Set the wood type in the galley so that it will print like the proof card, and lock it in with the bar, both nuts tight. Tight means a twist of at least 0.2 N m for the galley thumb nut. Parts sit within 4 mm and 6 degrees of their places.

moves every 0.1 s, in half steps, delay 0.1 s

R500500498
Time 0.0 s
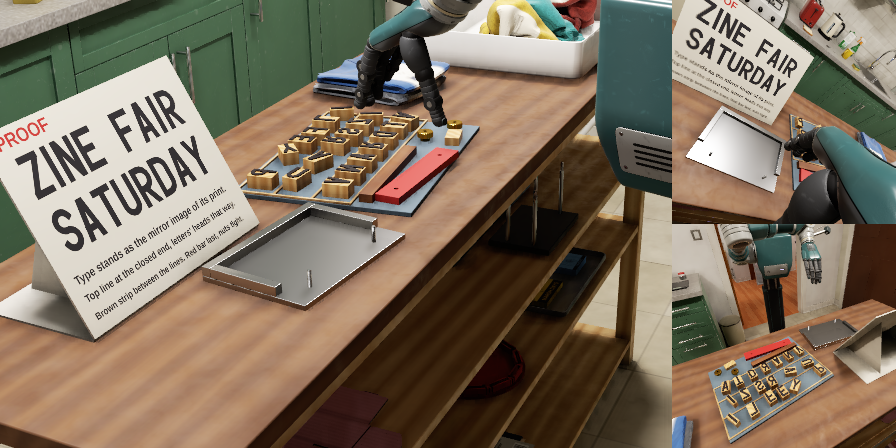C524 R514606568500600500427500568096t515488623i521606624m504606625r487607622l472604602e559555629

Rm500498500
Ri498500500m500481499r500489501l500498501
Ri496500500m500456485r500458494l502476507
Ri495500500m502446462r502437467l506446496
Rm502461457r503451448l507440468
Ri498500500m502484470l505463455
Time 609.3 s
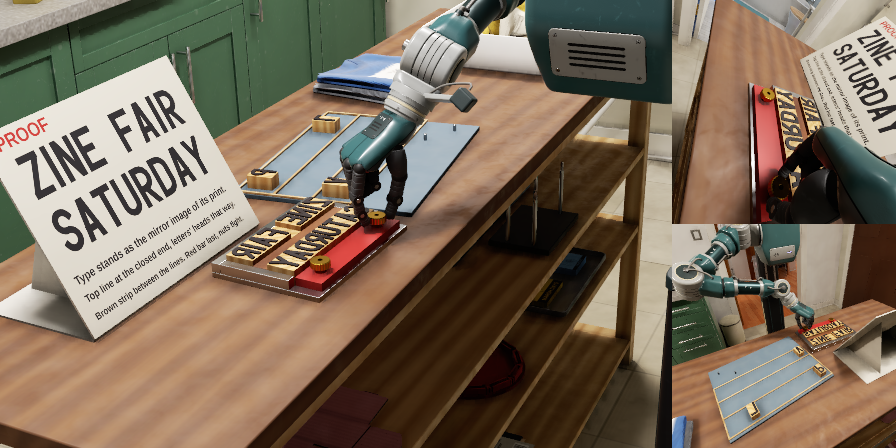C524 R506655601500600499416500446014t515526624i515566626m506545562r490542556l478541551e570582680

R501500496500458500500t500497500i500505499r500499504l501498503
R502500498500458500500t500499500i500503499m500498507l501498505
R503500497500458500500m500498508r500499506
R499498496500458500500m500499508
R499500496500458498500i500499500m500500502r500500504l500500502e454448488
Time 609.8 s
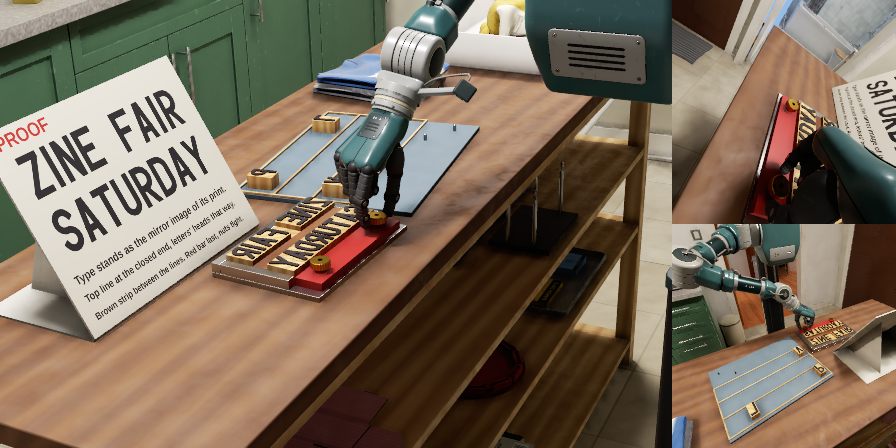C524 R506655601500600499441499420019t515523624i515571625m506543570r490540562l479539556e561569680

R498500498500458500500m500500502e470474489
R501500496500458500500m500501502r500500502l500500502
R503500497500458500500m500500502l500500502
R503500495500458500500
R503500497500460500500m500500501
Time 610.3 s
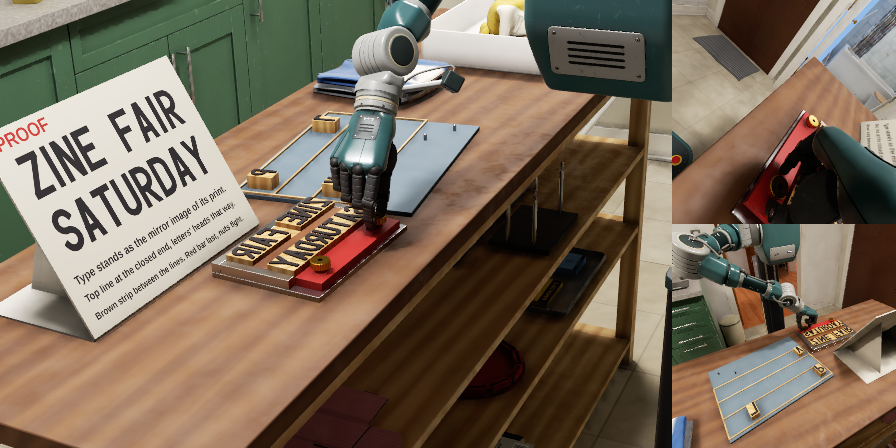C524 R506655601500600500473500404018t515523624i515570625m507543574r490540566l479539559e555567678

R503498497500462500500t500502500i500498500
R501498496500472500500t500503500m500501500
R501500496500482500500t501508499i501493499m500500498r500500498l500500499
Rt500504500i500497500m499500500r499500500l500500501
R500500498500496500500t500499500i500497500m500500501l500500501
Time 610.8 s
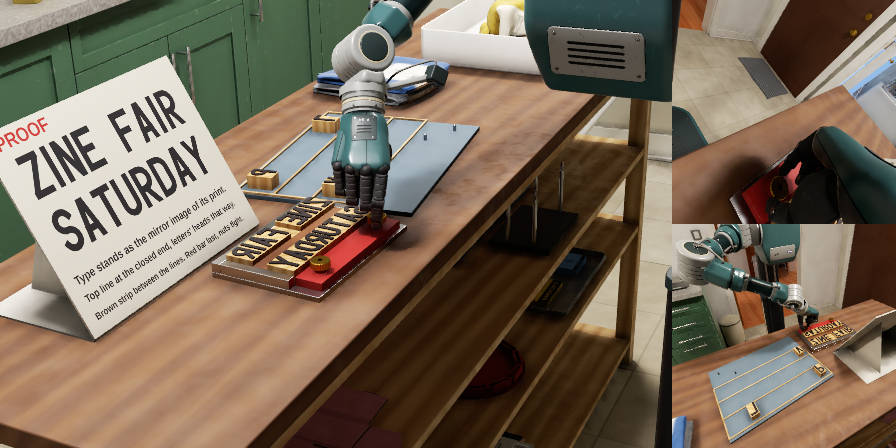C524 R506655601500600500497500400013t515527624i516566625m507543573r490540565l479539559e554570676

Ri500498501r500500501
R501500496500502500500i500497500
R502500498502506500500i500496500
R502500498502512500500i500495500
R502498498500522500500t500505499i500496499
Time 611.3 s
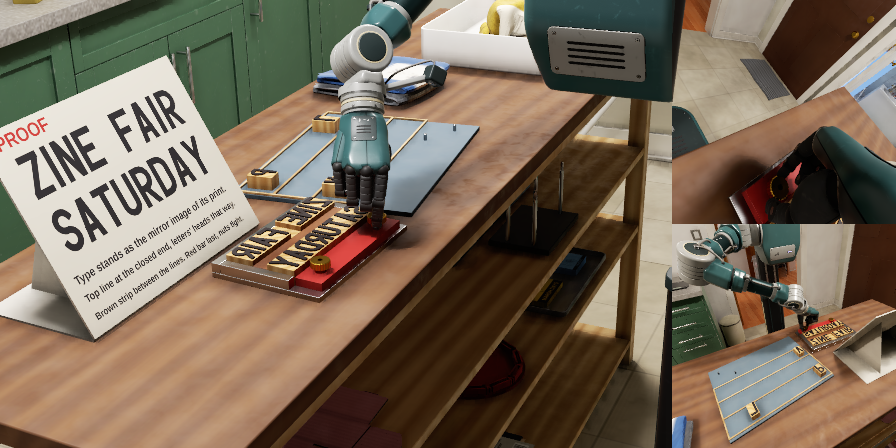C524 R506655601500600500496500400014t515525624i515564626m507543574r490540566l478539560e554570677

R500498498500534500500t501512497i502489496m500500497r500500498l500500498e512482509
R500500498500540500500t502519495i503483493r500500497l501500497
R500500498500542500500t503519495i503481493m500500497r500500497
R500498498500542500500t503519495m500500497r500500497l501501497e517492508
R500498498500542500500m500500497r500500497e527510510
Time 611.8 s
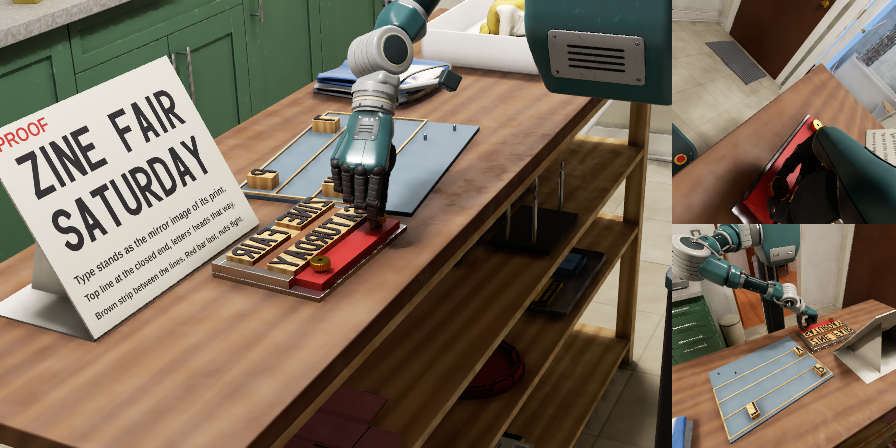C524 R506655601500600499466499406010t514528624i516562625m507544571r490540563l479539557e557566678

R502500498500542500500m500500497r500500497l500500498
R502500498500542500500m500500497r500500497l500500498
R502500498502544500500
R502500498502544500500m500500497r500501497l500501498
R502500498500544500500
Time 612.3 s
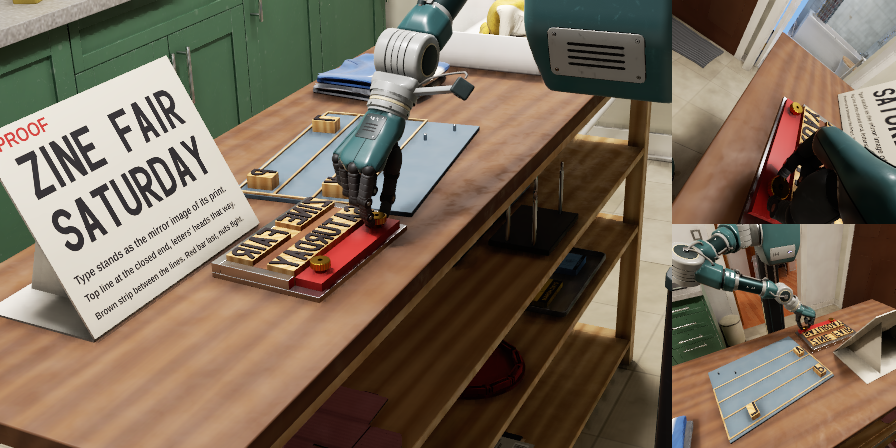C524 R506655601500600500435500424010t515528624i515563625m507544567r490540559l479540554e566576680

R502500498500542500500m500500497l500501498
R502500498500540498500
R502498498502538498500m500501498r499501499l500501499
R500498498502530500500
R502498498502518500500
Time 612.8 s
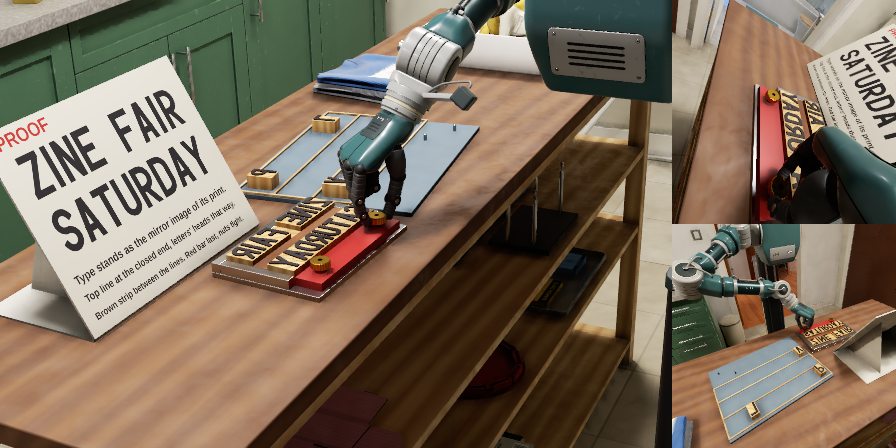C524 R506655601500600500413500451010t515528624i515563625m507545563r490542556l478542551e572586679

R502500498500508500500r500502499
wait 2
R500498498t502513496i503485495
Rt501504499i501495499
R500500498500496500500t500499500i500501500r500499500
R502500498500488500500i499501500
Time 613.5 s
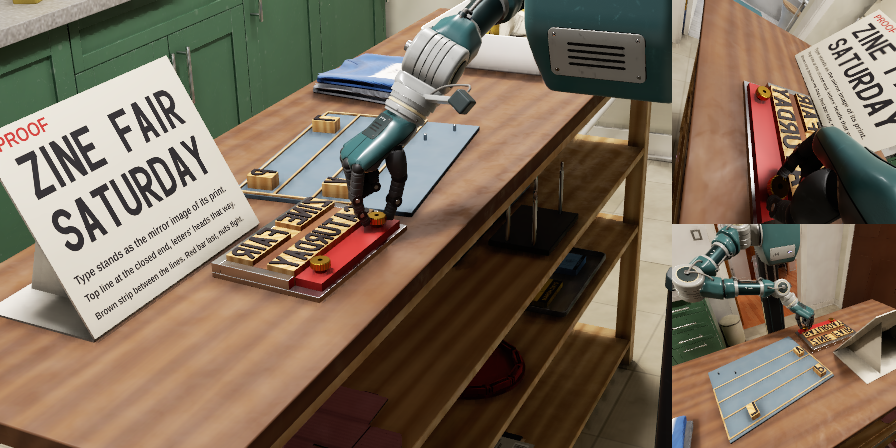C524 R506655601500600499410500456012t515528624i516564626m507545563r490543556l478542551e572587679

R502500498502476500500t500499500i500502500
R502500498502466500500t500498500i500502500e482458508
R501500496500460500500t500496500i500503500
R501500496500458498500t500497500i500503499
R501498496500456498500m500499502r500500501l500499501
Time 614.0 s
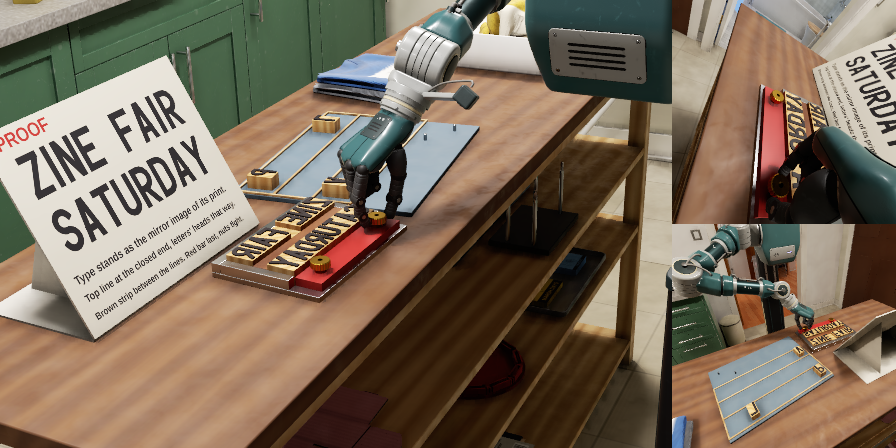C524 R506656601500600500424500435017t515524624i515568626m507545563r490542556l478542551e567578680

R503498497500456500500m500499506r500499504l500500503
R501500496500458500500i500501500m500498507l500499504
R501500496500460500500m499499507r500499506l501497504
R499500496500458500500m499500505l501498504e473478492
R501500496500458500500m500500502r500500503l501499504
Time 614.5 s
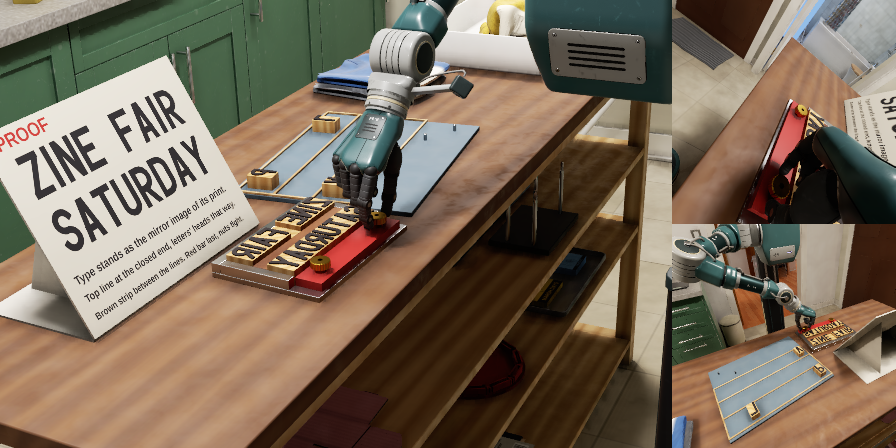C524 R506655601500600500453500412018t515524624i515570625m506543571r490541562l478539556e558566679

R503500495500458500500m500501502r500500502
R503500495500458500500r500500502
R501500496500458500500l500500501
R501500496500462500500t500502500i500499500m500500501r500499502
R503498497500472500500r500499501
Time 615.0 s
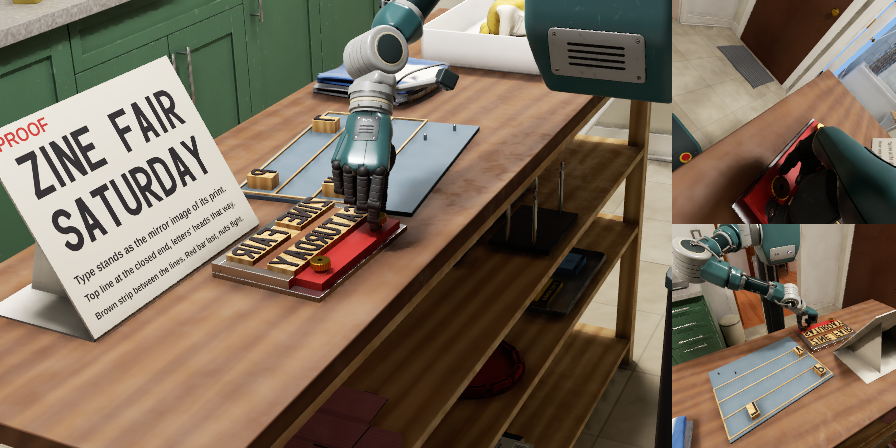C524 R506656601500600500487500401018t515524624i515570625m506544573r490541565l479539559e555570677

R503498497500484500500t500507499i500494499m500500499r500500499l500500499
R500498498500492500500t500503500i500497500m500500501r499500500l501500500
Rt500498500i500497500m500500501r500500501l500500501
Ri500498501r500500501l500500501
R500500498500502500500
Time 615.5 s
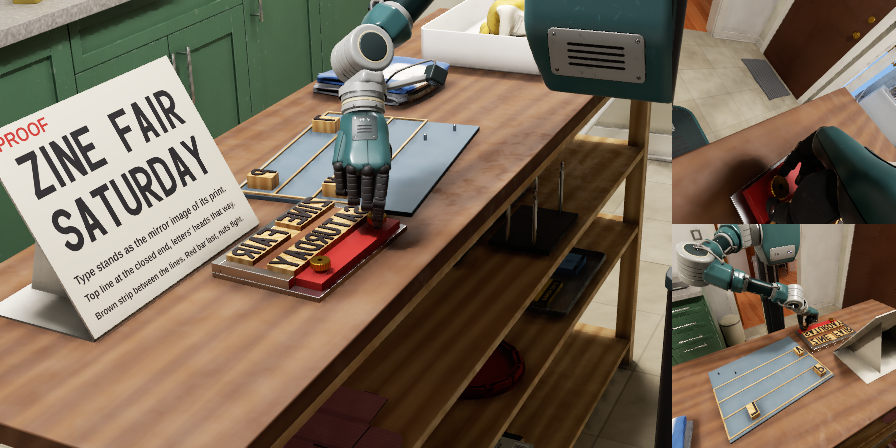C524 R506655601500600500498500400015t515525624i515566625m506543574r490540566l479539560e554571677

R500500498500506500500i500496500
R500498498500510500500i500495500
R500498498500522500500i500495500
R500500500500534500500t500506499i500494498m500500499r500500499l500500499
R500500498502540500500t501513497i502488495m500500497r500500497l501500497e510476508
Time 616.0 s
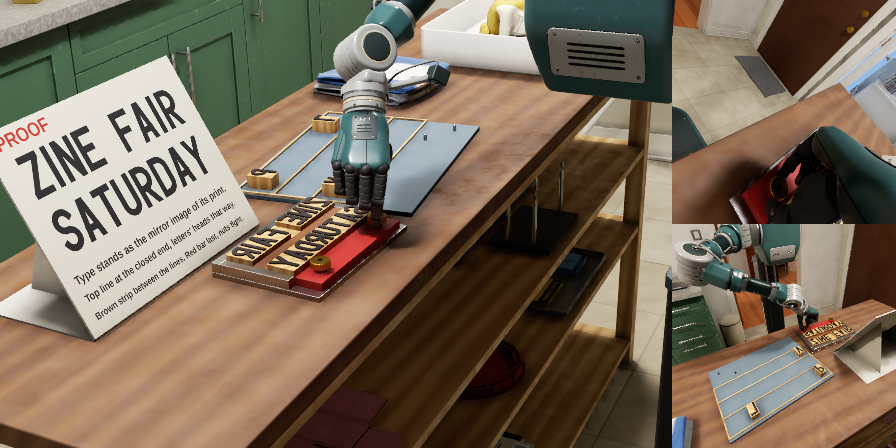C524 R506655601500600499487499401014t515524624i515563626m506543574r490540566l479539560e556570678

R500500500502542500500t501519495i503481492
R500498498500544500500m500500497r500500497l501500497
R500498498500544500500t502517495m500500497r500500497l501500497
R502498498500542500500m500500497r500500497
R502498498500542500500m500500497r500500497l500500498
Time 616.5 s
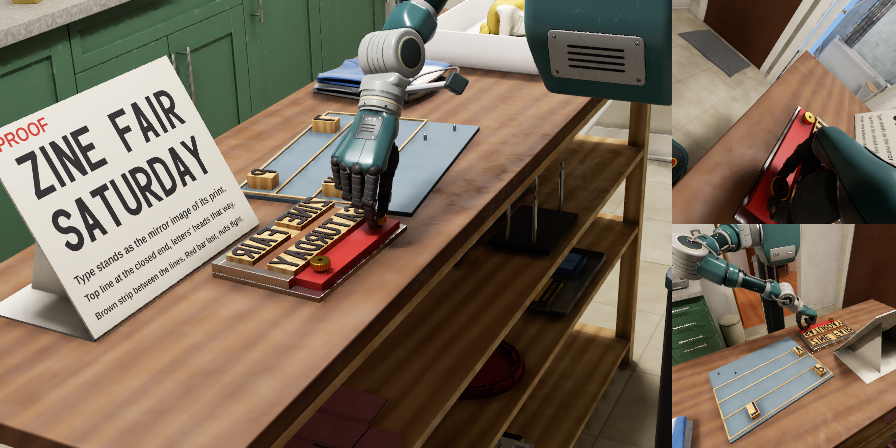C524 R506655601500600500452500412010t515527623i515562625m507544570r490540561l480539555e559567679

R502498498500542500500t502514497i503484495m500500497r500501497l500500498
R500500498500542500500t502515496i503482494m500500497l500500498
R500500498502542500500t502516495i503481493m500500497r500501498l500501498
R500500498502544500500m500500497r500501498
R500500498500542500500l500501499
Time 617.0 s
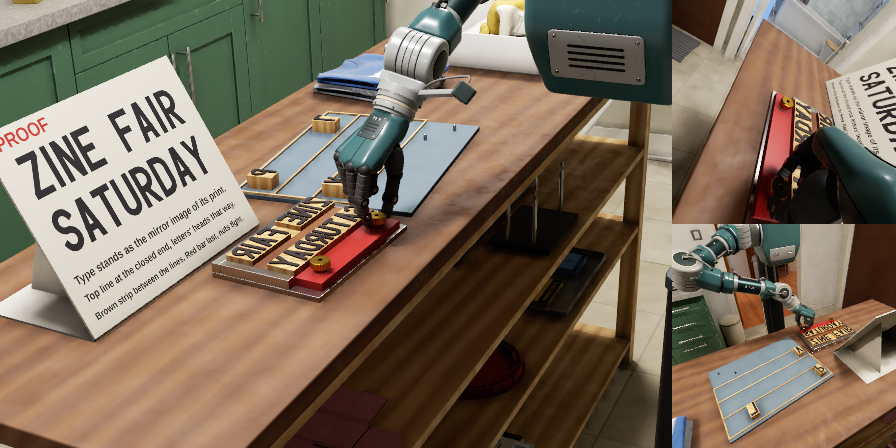C524 R506655601500600500424500434010t515528624i515562625m507544565r490541558l479540552e568580680

R502500498500538500500t502514497i503484495m500501498r499501499l500501499
R502500498500528500500t502512497i502486495r499501499
R500500498502518500500t502513497i503483495l500501499
Rt502516496i503481494r500501499
R502500498500504500500t502517495i503481493l500501500
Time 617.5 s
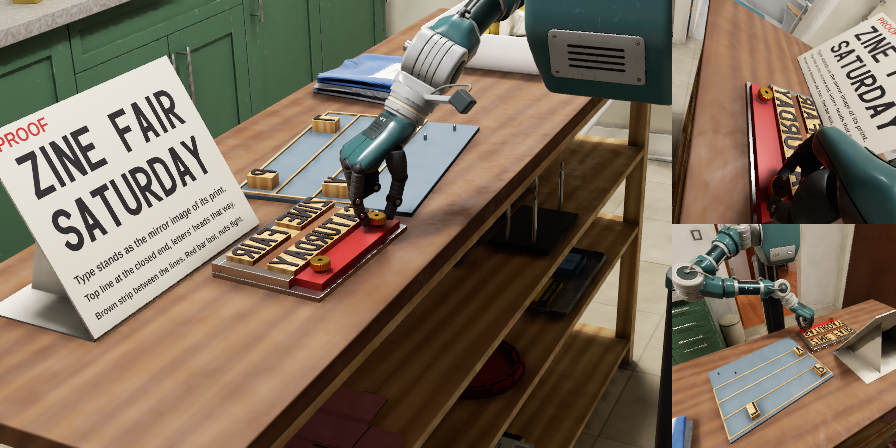C524 R506655601500600500410500456011t515527624i516562625m507545563r490542556l478541551e571587679

R502500498t501511497i501487495
Rt501509498i501489496
Rt501511497i502487495
Rt500506499i501493498
Rt499500500i500499500
R503498497502496500500t500499500i500501500
R503498497502492500500t500498500i500501500
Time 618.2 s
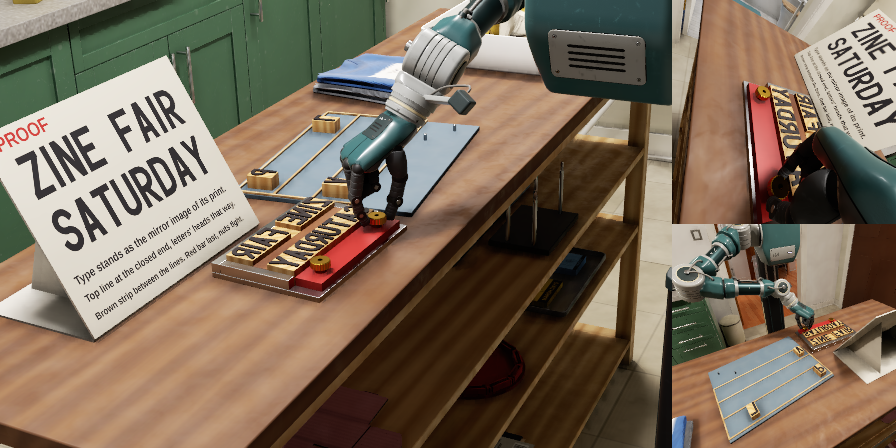C524 R506655601500600500410500456013t515526624i515565625m507545563r490543556l478542551e572587679

R501500496500482500500t500498500i500501500
R501500496500470500500t500497500i500502500e486462507
R501498496500462500500t500498500i500502500
R501498496500458500500t500499500
R500498498500458498500i500503500m500499504r500499504l501498502
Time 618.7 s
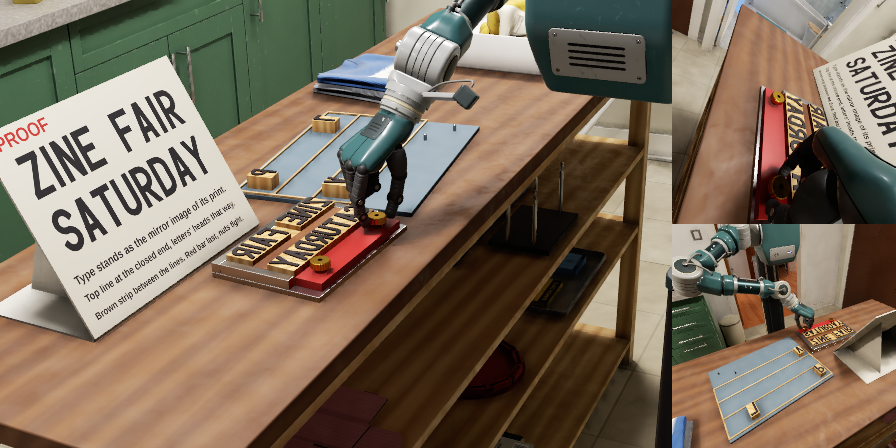C524 R506655601500600500424500435017t515524624i515567625m507545563r490543556l478542551e568579680

R500498498500458500500m500498507l500499503
R501498496500458500500m500498507r500497504l501498506
R501500496500458500500m499500506r500499505l500500504e455442490
R498500498500458500500r500499505l500500502e465464490
R500500498500458500500m500501503r500500504l500500502
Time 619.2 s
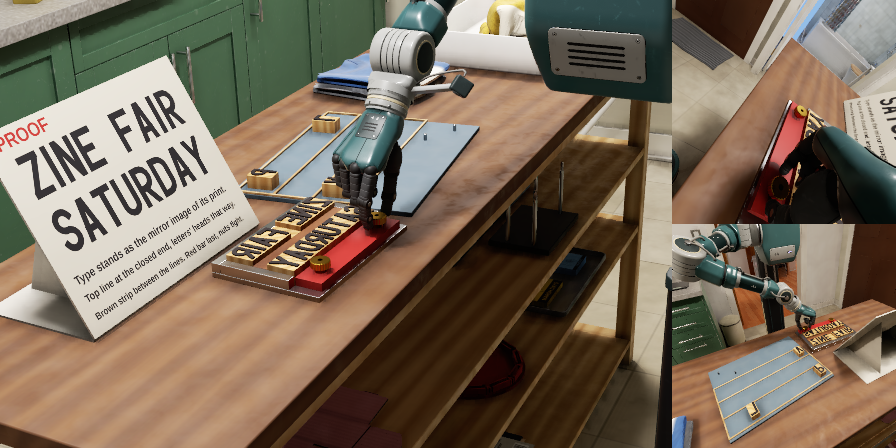C524 R506655601500600500453500412018t515524624i515570626m506543572r490540563l478540557e558566679

R503500497500458498500
R501498494500456500500
R501500494500458500500m500500501r500500501l501500501
R501500496500460500500
R503500497500468500500i500498499l500499501
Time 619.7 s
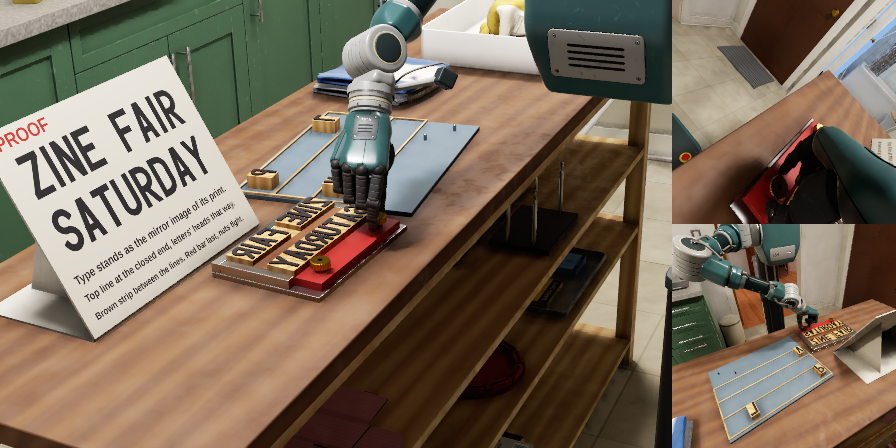C524 R506655601500600500487500401018t515524624i515570626m507543574r490540566l479540559e555568677

R503498497500478500500t501505499i501493498m500500499r500500499l500499500
R502498498500488500500t500501500i500498500m500500501r500501500l500500501
R500498498500494500500t500503501i500498501r500500501
R500500498t499498501i499499501r500500501
Rt500498500i500496500
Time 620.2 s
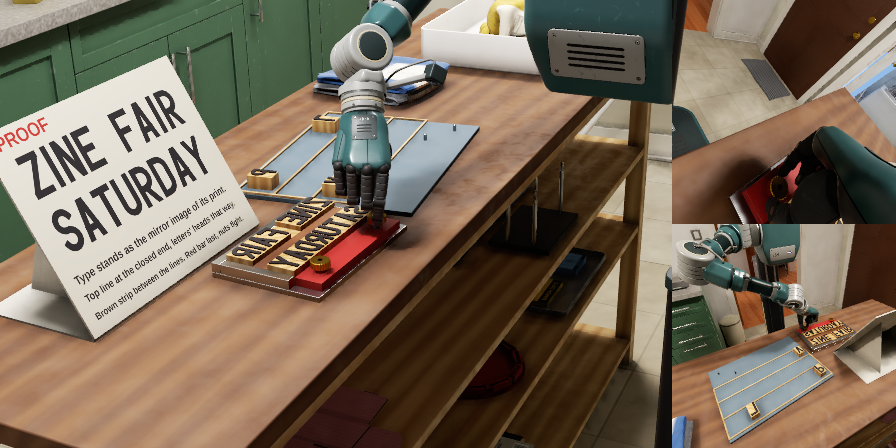C524 R506655601500600500498500400015t515525625i515566625m507543575r490540567l479539560e554570677

R500502498500504500500i500495500
R500500498500508500500i500495500
R502500498500516500500t500502500i500498500
R502500498502528500500t500510498i501492497m500500498r500500498l500500499
R500500498502538500500t501517496i502485494m500500497r500500497l500500497
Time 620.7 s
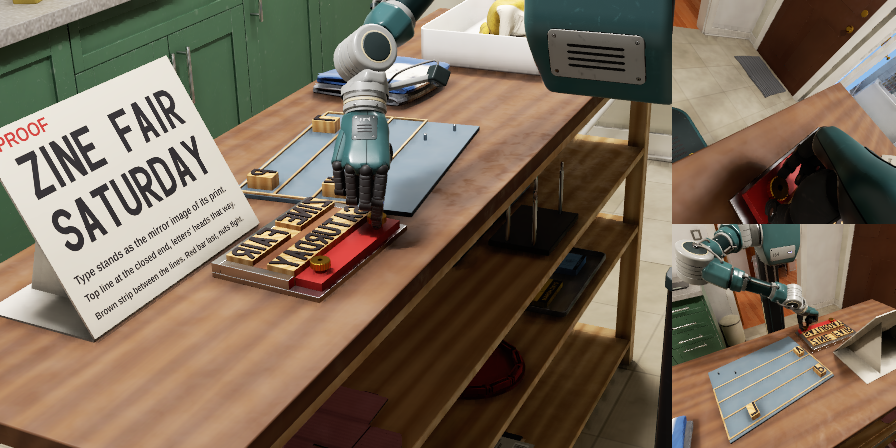C524 R506655601500600500487500401012t515526624i515563626m507543574r490540566l479539560e555569677

R500500498500542500500t502519495i503481493m500500497r500500497l501500497e507472506
R500500498500542500500m500500497r500500497e511480506
R500498498500542500500m500500497r500500497l501501498e523502509
R502498498500542500500t502518495i503481493m500500497r500500497l500500498
R502498498500544500500m500500497r500500497l500500498
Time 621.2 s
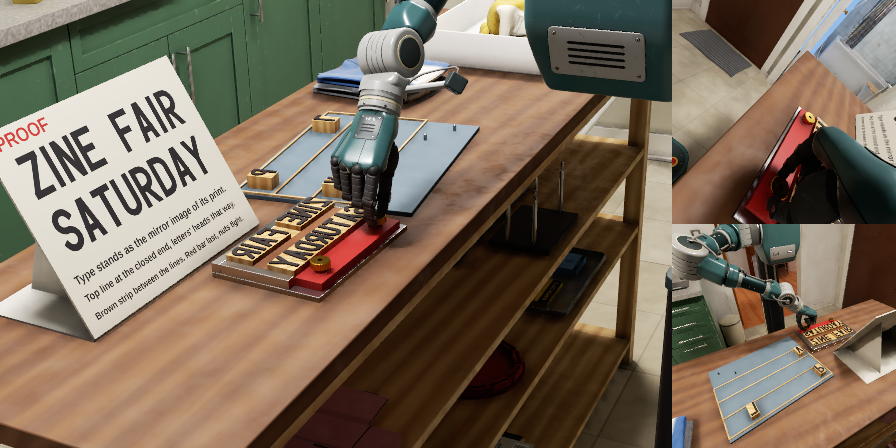C524 R506655601500600500453500412010t515528624i515562625m507543569r490540561l479540555e559567679

R502500498500544500500m500500497r500500497l500500498
R502500498500542500500
R502500498502542500500m500500497r500501498l500501498
R500500498502544500500
R500500498500542500500
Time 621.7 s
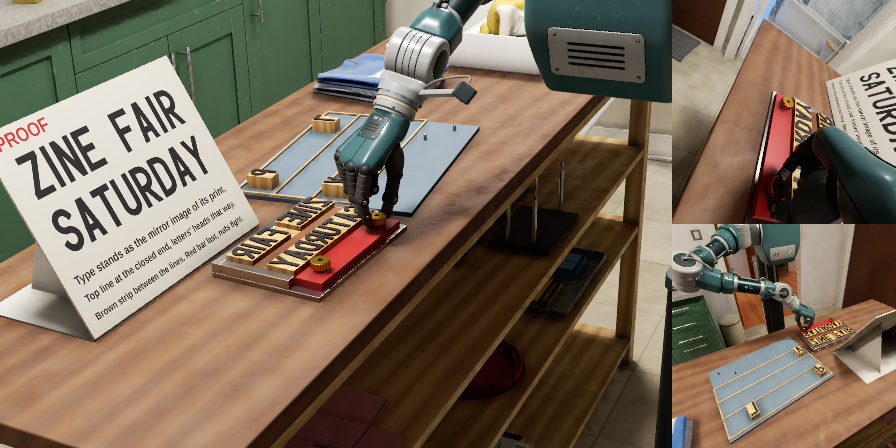C524 R506655601500600500424500435010t514528624i515562625m507544565r490541558l478541552e569579680

R502502498500540500500t503518495m500501498r500501498l500501498
R502502498502532500500
R502500498502524500500
R502500498500514498500t503517495r499502499
hold
